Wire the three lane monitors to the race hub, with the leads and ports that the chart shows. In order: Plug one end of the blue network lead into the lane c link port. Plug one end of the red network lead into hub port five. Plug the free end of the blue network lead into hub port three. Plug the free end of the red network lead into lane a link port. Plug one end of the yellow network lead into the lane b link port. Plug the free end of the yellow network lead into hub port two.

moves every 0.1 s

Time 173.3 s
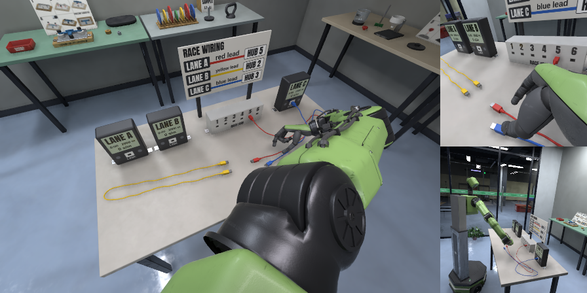C552 R563653368448574457436498576020t515523624i515571625m507544574r490541566e583576319 E446552

R521510506500514500500
R513507504500509500500
hold
hold
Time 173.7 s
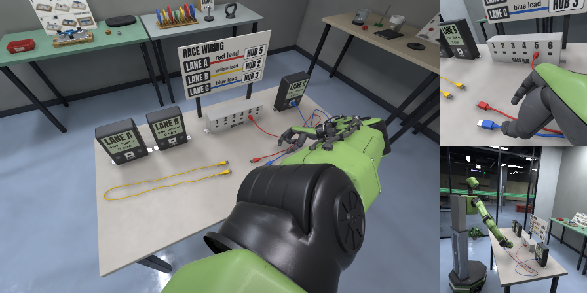C552 R568656370442574465447498585020t515523624i515571625m507544574r490541566e583580317 E446552

hold
hold
R500504500500500500500e500504500
R500508500e500509500
R500509500e500510500
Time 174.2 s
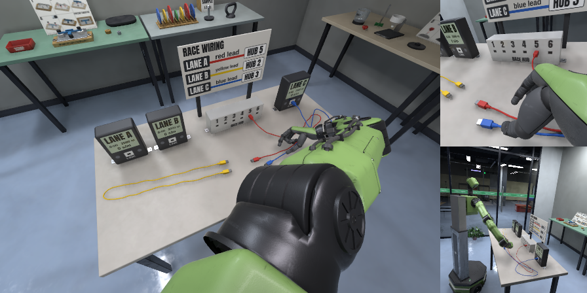C552 R568656370442574465447498585020t515523624i515571625m507544574r490541566e583580317 E446552

R500505500e500506501
R500501500
hold
hold
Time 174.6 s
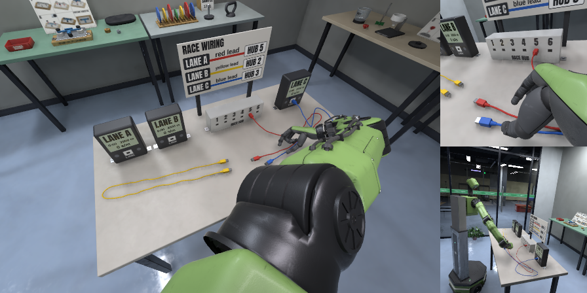C552 R568656370442574465447498585020t515523624i515571625m507544574r490541566e583580317 E446552

hold
R491503495499498502500
R482506490497496503500
R476510486497496504500
